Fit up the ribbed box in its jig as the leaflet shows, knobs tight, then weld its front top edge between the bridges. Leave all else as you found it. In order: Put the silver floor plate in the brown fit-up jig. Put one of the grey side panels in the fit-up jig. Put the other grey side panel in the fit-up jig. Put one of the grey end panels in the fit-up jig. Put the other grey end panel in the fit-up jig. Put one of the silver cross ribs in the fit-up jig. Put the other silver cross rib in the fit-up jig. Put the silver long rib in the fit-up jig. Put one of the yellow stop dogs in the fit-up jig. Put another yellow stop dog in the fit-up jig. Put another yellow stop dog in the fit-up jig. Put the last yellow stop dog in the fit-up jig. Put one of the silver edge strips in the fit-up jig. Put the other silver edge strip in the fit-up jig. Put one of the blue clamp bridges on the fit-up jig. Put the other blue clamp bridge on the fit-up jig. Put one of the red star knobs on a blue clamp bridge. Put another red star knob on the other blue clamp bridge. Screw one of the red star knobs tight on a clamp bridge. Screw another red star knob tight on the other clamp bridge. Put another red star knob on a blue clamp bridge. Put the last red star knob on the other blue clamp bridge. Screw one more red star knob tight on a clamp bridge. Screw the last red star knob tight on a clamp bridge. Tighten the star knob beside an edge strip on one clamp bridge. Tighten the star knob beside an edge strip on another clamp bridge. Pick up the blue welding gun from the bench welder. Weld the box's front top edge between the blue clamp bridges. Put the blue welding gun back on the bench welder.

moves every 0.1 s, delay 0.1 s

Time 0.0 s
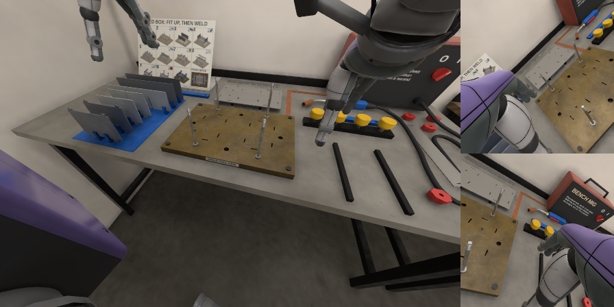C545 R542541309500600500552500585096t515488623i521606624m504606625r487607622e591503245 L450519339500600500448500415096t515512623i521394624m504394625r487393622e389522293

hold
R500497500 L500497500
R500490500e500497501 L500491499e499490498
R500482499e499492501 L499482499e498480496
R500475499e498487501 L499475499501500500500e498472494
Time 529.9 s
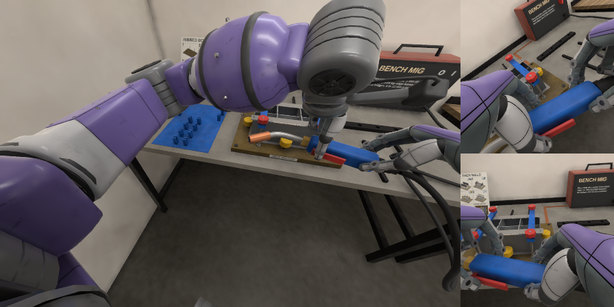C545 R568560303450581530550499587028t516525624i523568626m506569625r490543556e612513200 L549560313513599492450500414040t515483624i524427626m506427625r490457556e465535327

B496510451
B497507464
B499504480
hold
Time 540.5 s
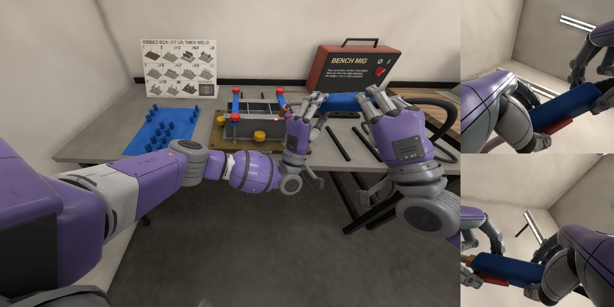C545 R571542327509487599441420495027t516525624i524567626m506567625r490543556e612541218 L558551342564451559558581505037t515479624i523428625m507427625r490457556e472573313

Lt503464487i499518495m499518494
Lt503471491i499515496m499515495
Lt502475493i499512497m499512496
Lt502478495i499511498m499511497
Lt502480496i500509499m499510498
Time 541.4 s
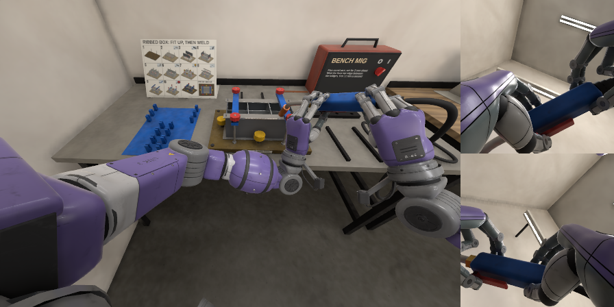C545 R571542327509487599441420495027t516525624i524567626m506567625r490543556e612541218 L558551342564451559558581505039t515481625i524427626m506427626r490457556e472573313

R499499499499500501500 L500498499498500501500m500507498
R499498498496501504500e501496498 L499497497495500504500t502485497
R500497496493502508500 L498497495492501507500
R499497495490502510500 L497496493490501510500
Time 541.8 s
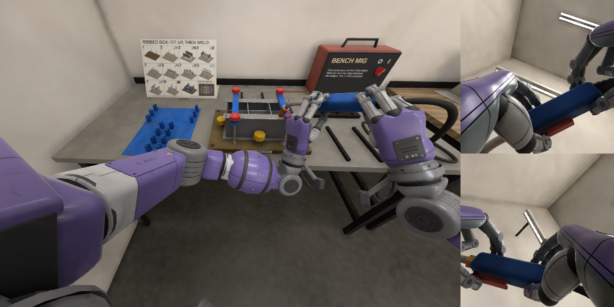C545 R571542327509489599443418497027t516525624i524567626m506567625r490543556e612540217 L558551341566454560556583502039t514481624i524427625m506427626r490457556e470572313

R499497494489502512500 L497496492489501511500
R499497494489502512500 L496496492489502512500i500506499
R500498494488502512500 L497497492489502512500e479492507
R500498494488502513500 L497497492489502512500e481491506
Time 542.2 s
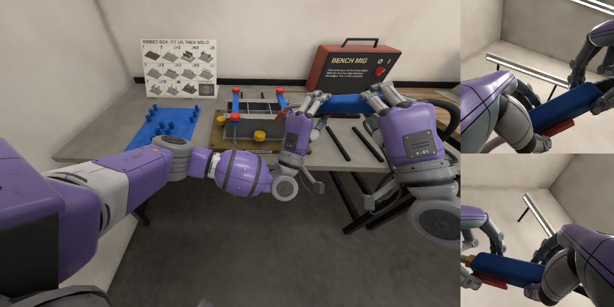C545 R571542325512505599456411510027t516525624i524567626m506567625r490543556e613539213 L557551338572474564543590489040t514482624i524427625m506427626r490457556e461571316

R500499494488502513500 L497497492489502512500e484492505
R500499494488502513500 L497497492488502512500e484492505
R500500493488502512500 L497498491488502512500
R499500493488502512500 L497497492489502512500
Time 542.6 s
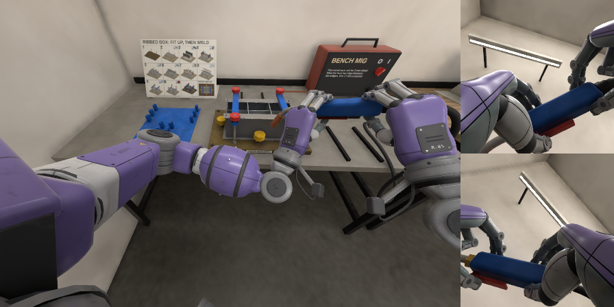C545 R571542323512523596473407526027t515525624i524567626m506568625r490543556e614536210 L556551335576498564526592472040t515482624i524427625m506427625r490457556e454568318

R500501494488502512500e501487495 L497498493489502512500
R500502494488502512500e501486495 L497498493489502512500
R500502493488502513500e500489495 L498498492488502512500
R499502493488502513500e501489494 L498498492489502511500
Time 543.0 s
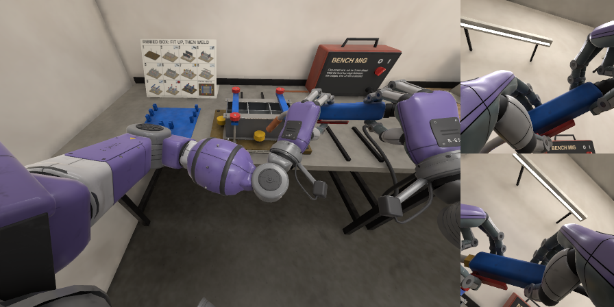C545 R571543320509540591489409541027t515525624i524567626m506568625r490543556e614532207 L555551332577521561509590457040t515482624i524427625m506427625r490457556e450565320

R499503493487501513500e499488496 L498499492488502512500
R499504493487501512500e499487496 L498499493488502512500
R499504493488502512500e499487497 L498499493488503512500
R499505493488502513500 L498500493489502512500
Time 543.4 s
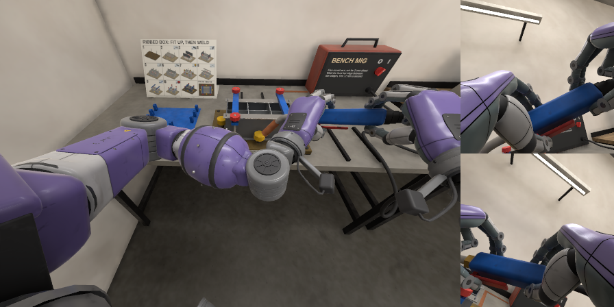C545 R571545318503555583505417555027t514525624i524567626m506568625r490543556e614528205 L554552328573543554494582443040t515483624i524428625m506428625r490457556e449560322

R499504493487502513500 L498499493489502513500
R499505493487502512500 L499500493488502513500
R499506493487502512500 L499500494488502512500e506484506
R499506493488501513500 L499501494488502512500t502484497m500504499e506483506
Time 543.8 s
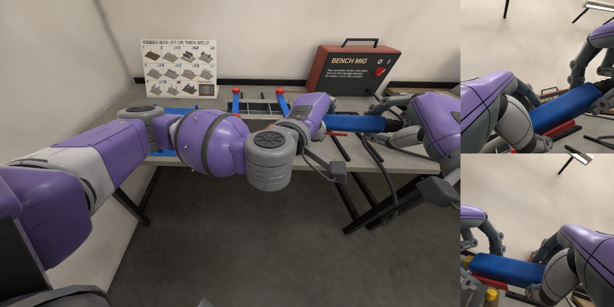C545 R571548316494568573521429567027t514525624i524567626m506568625r490543556e614524204 L552553325565563543479569431040t515483625i524428625m506428625r490457556e451555324

R499506492488501513500t507537484 L499501494488502512500e507484505
R499506492487502512500 L499501494488502512500e507486504
R498507492487502512500 L499501494488502512500e508487503
R498507492487502513500 L499501494488502512500e510487502
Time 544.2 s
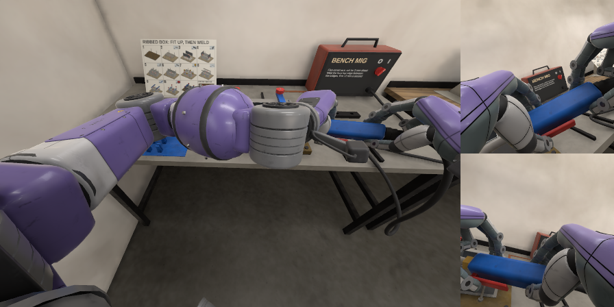C545 R570551313483577562533445577027t514525624i524567626m507569625r490543556e613520202 L551555322554579530466552422040t516483625i524428625m506428625r490457556e453549326

R498508492487501513500 L499502494488502513500e510488502
R498508492488501513500 L500503495488502513500e510489502
R498509492488502513500 L500502495488502512500e511489501
R498510491487502513500t509537484m499482493 L500503495488502512500
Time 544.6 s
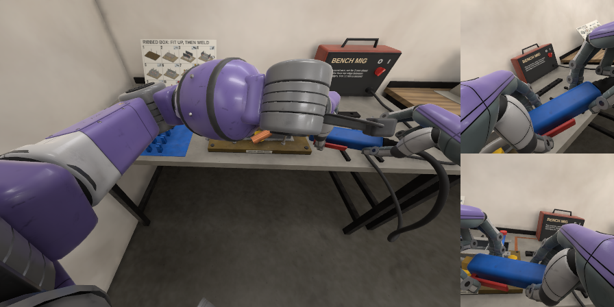C545 R570554310471582549543465583027t513525624i524567626m507569625r490543556e613516201 L550556319539591514456532416040t517483625i524428625m506428625r490457556e457544326

R497509491487502513500 L500503495488502512500t499484497m500504500
R497509491487502513500e498492500 L500504495488501512500
R497508492488501512500e498491500 L500503496489501511500
R497506493490501510500 L500502496491501510500
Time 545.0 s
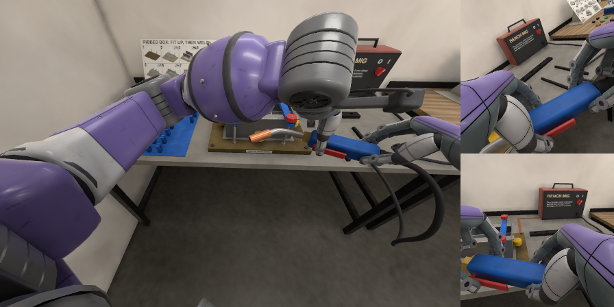C545 R569558306457583537550487586027t513526624i524567626m507569625r490543556e613514201 L549558315524597498451510414040t517483625i524428625m506428625r490457556e462541326

R497504494493501508500 L500502498493501507500
hold
Rt510537484i497481493 L501500501
hold
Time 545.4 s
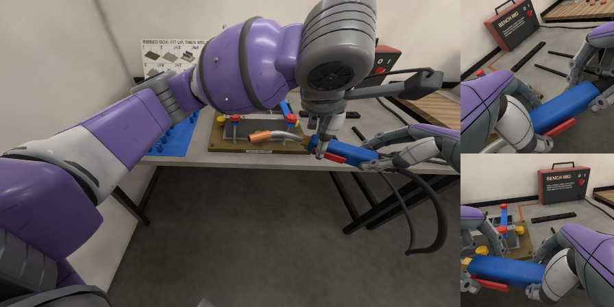C545 R568560304450581530551500586027t513526624i524568626m507569625r490543556e612513201 L549559314514598489449497414040t517483625i524428625m506428625r490457556e465540326

hold
B500500502
Lt498484497 B501498510
Rt511537484 B502495524
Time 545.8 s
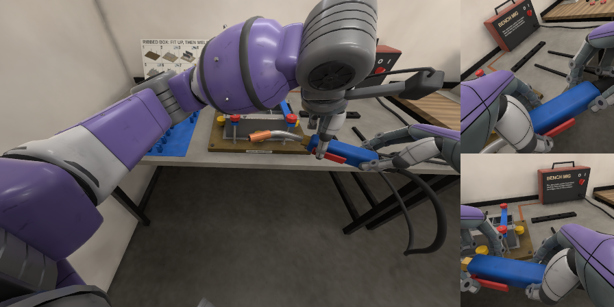C545 R568560304450581530551500586027t514526624i524568625m507569625r490543556e612513201 L549559314513598489449497414040t517483625i524428625m506428625r490457556e465540326

B503491539
B504488554
R499500498 B505486565
B506485573
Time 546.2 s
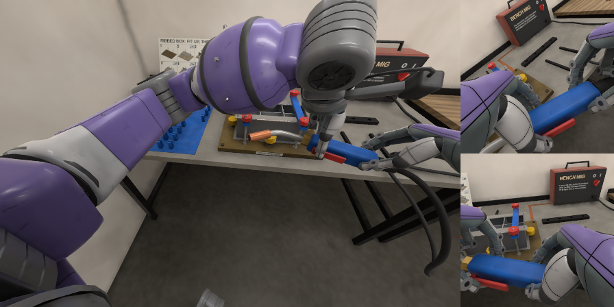C545 R568560304450581530551500586028t514526624i524568625m507569625r490543556e612513201 L549559314514598489449497414040t516483625i524428625m506428625r490457556e465540326

B506485574
B506485572
B506486568
B505487560
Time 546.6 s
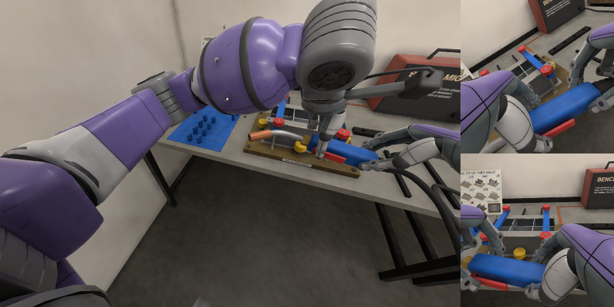C545 R568560304450581530551500586028t515526624i524568625m507569625r490543556e612513201 L549559314514598489449497414040t516483625i524428625m506428626r490457556e465540326

B504490548
Rt511537484m498481492 B503493532
B501497515
hold
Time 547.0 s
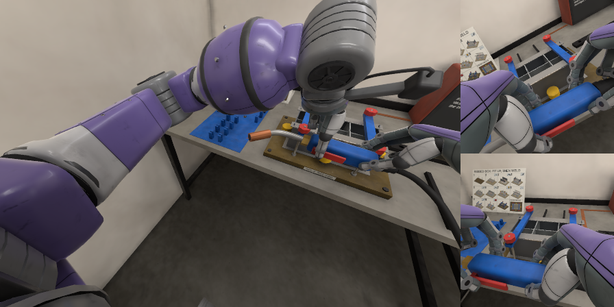C545 R568560304450581530551500586028t515526624i524568625m506569625r490543556e612513201 L549559314514598489449497414040t515483625i524428625m506428626r490457556e465540326

hold
hold
L500499500
hold
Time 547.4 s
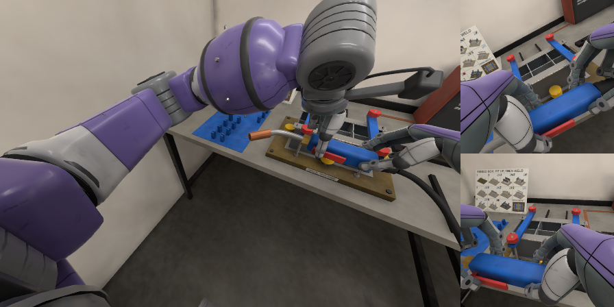C545 R568560304450581530551500586028t515526624i524568625m505569625r490543556e612513201 L549559314514598489449497414040t515483624i524428625m506428626r490457556e465540326

hold
R500499500500500500500
B501499500
R500500499499500501500 B502497500
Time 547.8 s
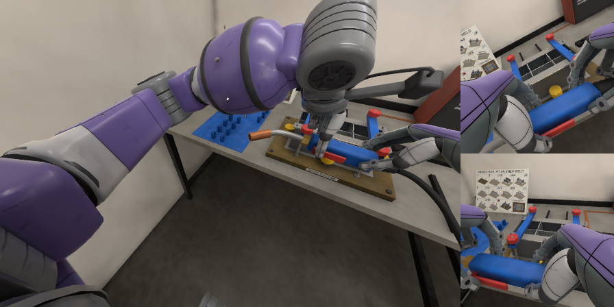C545 R568560304450581530550499587028t515525624i524568625m505569625r490543556e612513201 L549559314514598489449497414040t515483624i524427625m506428626r490457556e465540326

B505494500
R500499499 B507491501
B509488501
B511485501
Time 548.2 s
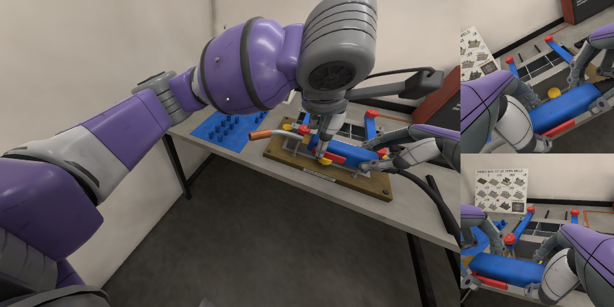C545 R568560304449581529550500587028t515525624i524568625m505569625r490543556e612513200 L549559314514598489449497414040t515483624i524427625m506428626r490457556e465540326

B513482501
B515480501
B517477501
B519475501
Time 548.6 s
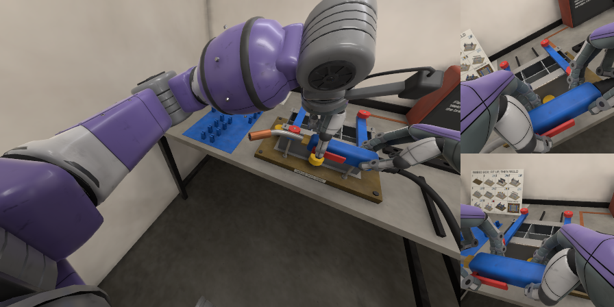C545 R568560304449581529550500587028t515525624i524568625m505569625r490543556e611513200 L549559314514598489449497414040t515483624i524427625m506428626r490457556e464540326

B521473501
B522471502
B524469502
B525467502
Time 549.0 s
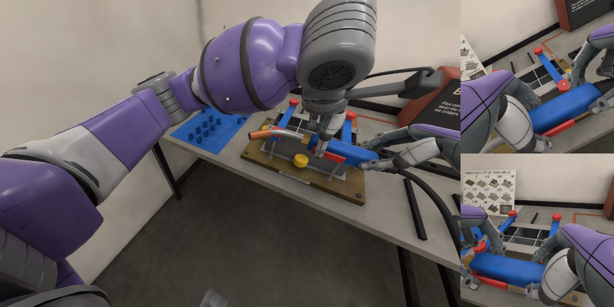C545 R568560304449581529550500587028t516525624i523568625m505568625r490543556e610513200 L549559314514598489449497414040t515482624i524427625m506427626r490457556e464540326

B527465502
B528463502
B528462502
B529461502
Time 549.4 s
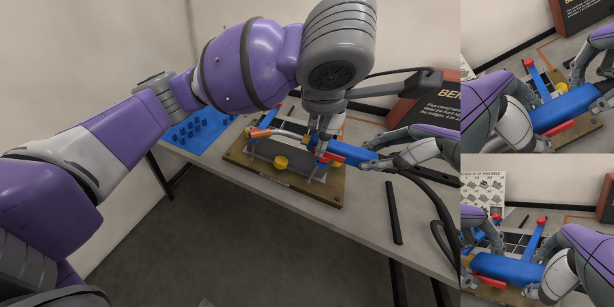C545 R568560304449581529550500587027t516525624i523568625m505568625r490543556e610513200 L549559314514598489449497414040t515482624i524427625m506427626r490457556e463540326

B531460502
Lm500506498 B531460502
B532458502
B532457502
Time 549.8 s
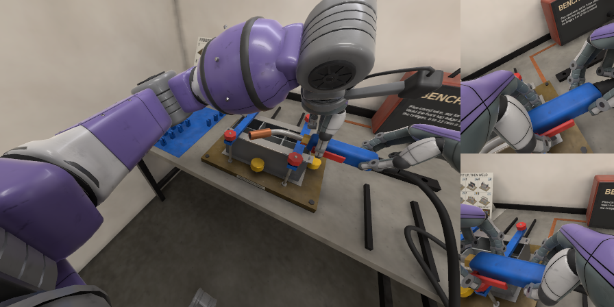C545 R568560304449581529550500587027t516525624i523568625m505568625r490543556e610513200 L549559314514598489449497414040t514482624i524427625m506427626r490457556e463540326

B532458502
B532458503
B532458503
Rt508537484m500483493 B531458502
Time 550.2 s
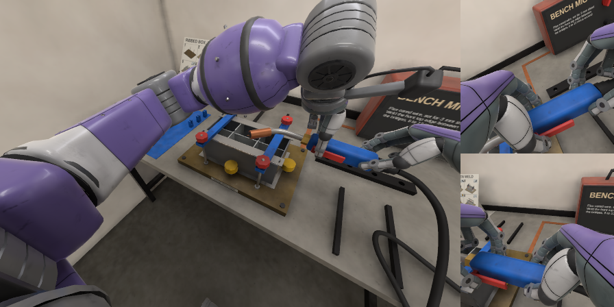C545 R568560304449581529550500587027t517525624i523568625m505568625r490543556e610513200 L549559314514598489449497414040t514482624i524427625m507426626r490457556e463540326

B531458502
Lt502485498m500508498 B531460502
B530461502
B529462502
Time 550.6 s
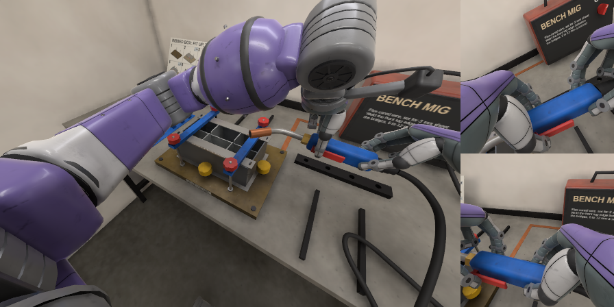C545 R568560304449581529550500587027t517525624i523568625m505568625r490543556e610513200 L549559314514598489449497414040t514481624i524427625m507426626r490457556e463540326

B528463502
B527465502
B526466502
B524469502
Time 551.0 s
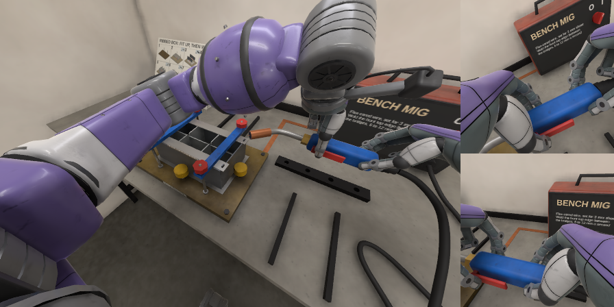C545 R568560304449581529550500587027t516525624i523568625m506568625r490543556e610513200 L549559314514598488449497414040t514481625i524426625m507426626r490457556e463540326

B522470502
Lt503485497i499507499 B520473501
Rt507537484 B519475501
B518477501
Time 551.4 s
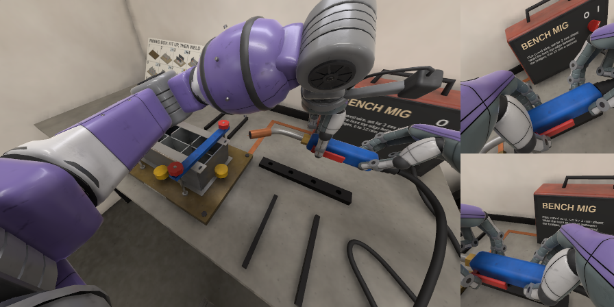C545 R568560304449581529550500587027t516525624i523568625m505568625r490543556e611513200 L549559314514598488449497414040t515481624i524426626m507426626r490457556e464540326

B515480502
B513482501
B511485501
B510488500
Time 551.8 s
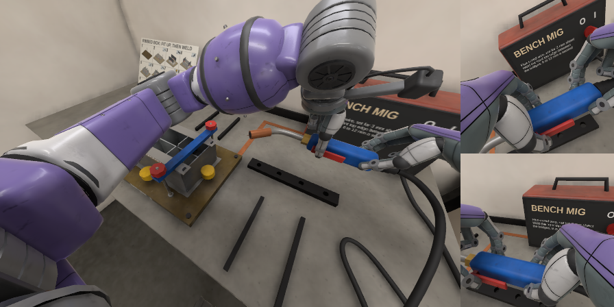C545 R568560304449581529550500587027t516525624i523568625m505568625r490543556e611513200 L549559314514598488449497414040t515481624i524426626m507426626r490457556e464540326

B507491501
B505493500
hold
hold
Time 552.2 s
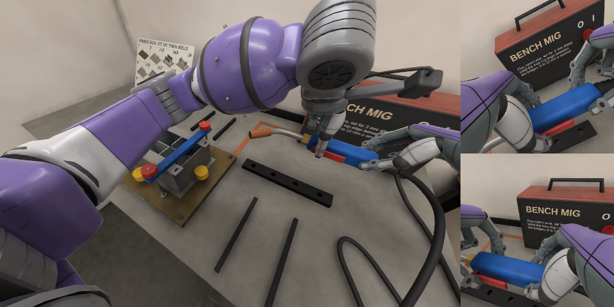C545 R568560304449581529550500587027t516525624i523568625m505568625r490543556e612513201 L549559314514598488449497414040t515481624i524426626m507426626r490457556e465540326

hold
hold
Rt506537484i498481494
hold
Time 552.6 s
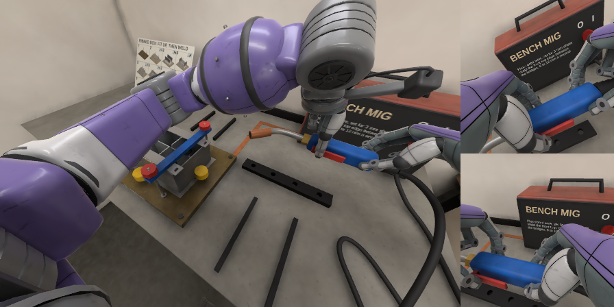C545 R568560304449581529550500587027t516525624i523568625m505568625r490543556e612513200 L549559314514598488449497414040t515481624i524426626m507426626r490457556e465540326

hold
hold
R502505509 L502505509
R505511519499500500500 L505511519
R508518530 L508519530499501500500t504485497m499509497
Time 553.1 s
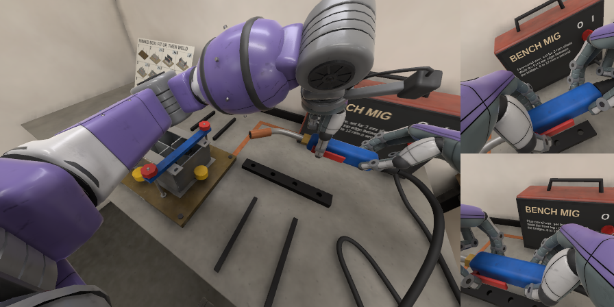C545 R569561305449581529550500586027t516525624i524568625m505568625r490543556e612513202 L549560315514598489449497414040t515481624i524426626m507426626r490457556e465540326

R510521536499501500500 L510522537
R511523538e494504538 L511524539499501499500
R511523538499501499500e492503538 L511523538
R510523537499501499500 L511524537499500499500
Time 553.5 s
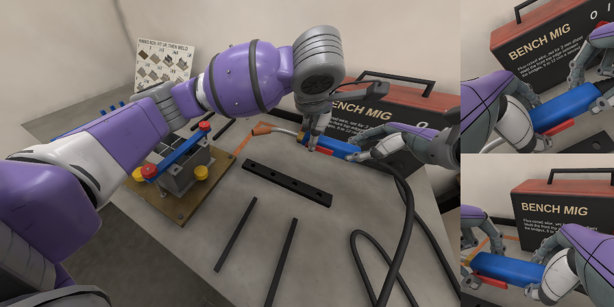C545 R572569319449581528551502586027t516525624i524568625m505568625r490543556e611515215 L553569329514598487448496415040t516481624i524426626m506427626r490457556e463545326

R510525537 L511525537499500499500
R511529534499501500500 L511530534
R510533529499501499500 L510533530500500499500e506511497
R509538523e490520526 L509538523e506513496
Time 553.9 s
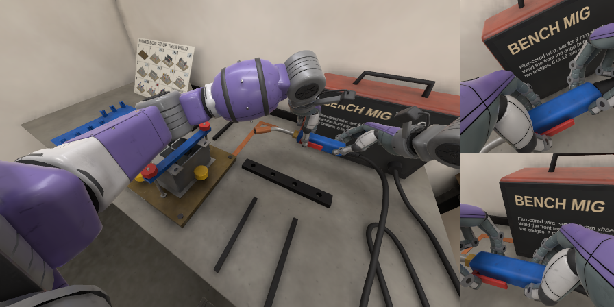C545 R577580334450582527551503586027t516525624i524568625m505568625r490543556e607520229 L558580344514598485447495415040t516481624i524427626m506427626r490457556e464549325

R508540517e491521521 L508540517e506516494
R508541513e492523517 L507540512e507516493
R507538510e492523515 L506538510e507515494
R505527506500501500500e494517510 L504526506e505510496
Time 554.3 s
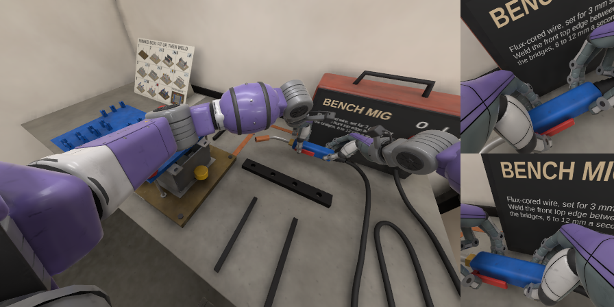C545 R580597342450583527551503586027t516525624i524568625m505568625r490543556e603529239 L561597352514598485447494415040t516481624i524427626m506427626r490457556e467555322

R503516503e496510507 L502515503t502485497m500508498
R502508502 L501507502
R501506501 L501506501
R501503501
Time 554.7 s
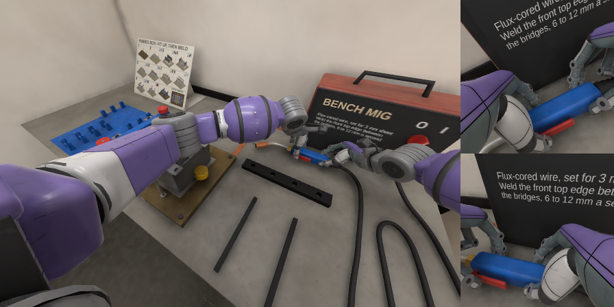C545 R581605344450582527552503586027t516525624i524568625m505568625r490543556e602534242 L562605354514598485447495415040t515481624i524426626m507426626r490457556e469559321

Rt504537484
R500500500
hold
hold
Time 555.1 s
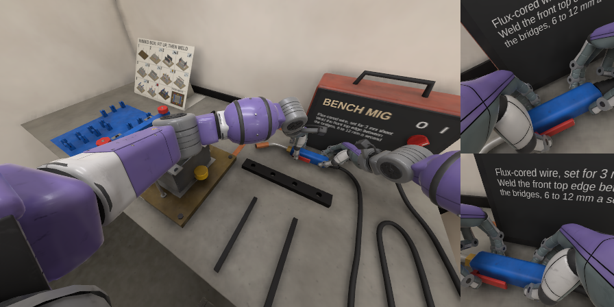C545 R582606344451582527552502586027t516525624i524568625m505568625r490543556e601534242 L563606354515598485447495415040t515481624i524426626m507426626r490457556e469559321

hold
hold
L500499499
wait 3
Rt502520495i499490498m500491497 L500500499t501493499i499504500m500505499
Rt500501500i500499500m500499500 Lt501500500i500501500m500501500
Rt500499500i500501500m500501500 Lt500501500i500499500m500499500
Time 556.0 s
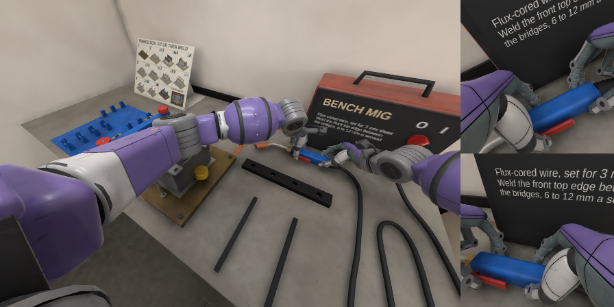C545 R582606344451583527552503586028t516525624i524568625m506568625r490543556e601534242 L563606354515598485447495415040t515481624i524426626m507426626r490457556e469559321

Rt500499500i500502500m500502500 L500500500t500501500i500498500m500498500
Rt500499500i500503500m500502500 Lt500501500i500497500m500497500
Rt501499500i500503500m500503500 Lt500502500i500497500m500497500
Rt500493499i500507500m500507500r500498504 Lt500505500i500496500m500495500r500502504
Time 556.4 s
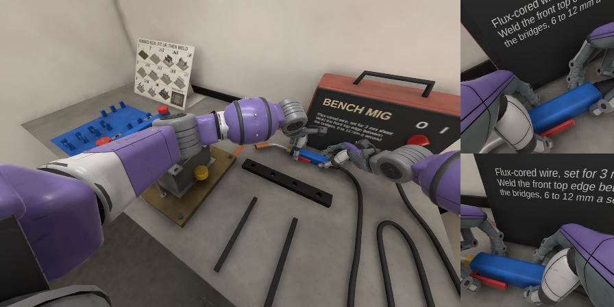C545 R582606344451583527552503585033t515522625i524570626m506570625r490543556e601534242 L563606354515598485447495415044t515483624i524424626m507424626r490457556e469559321

Rt500495500i500504500m500505500r500499505 Lt500503500m500497499r500503506
Rt499497500r500499505 Lr500503507
Rt500501500r500499506 Lr500501506
Rm501500500
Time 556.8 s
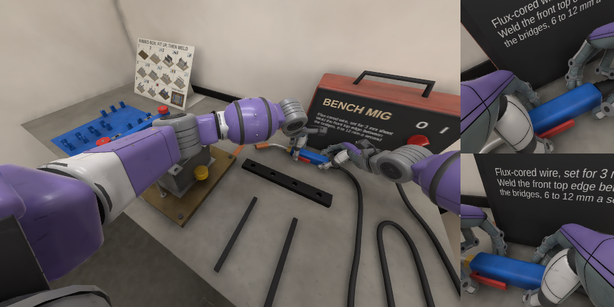C545 R582606344451583527552503585044t515517624i524575626m506576625r490542560e601534242 L563606354515598485447495415052t515487624i524420626m507420625r490460561e469559321

Rt500501500r500499504 L500499500t500499500r500500503
R500499500
hold
R500496500 L500496500
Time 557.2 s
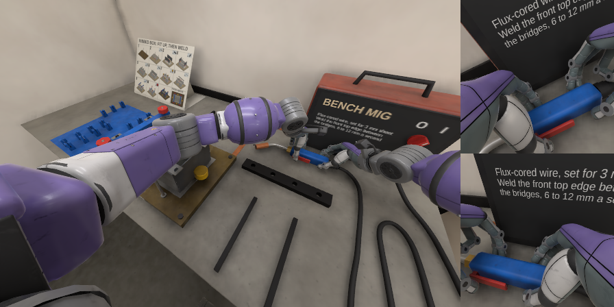C545 R582606344451583527552503585042t515518624i524575626m507576625r490540565e601534242 L563605354515598485447495415051t515486624i524420626m507420625r490460566e469559321

R500491500 L500491500
R500483499 L499483499
R499476497 L498476498
R497468490501500500500 L492468493
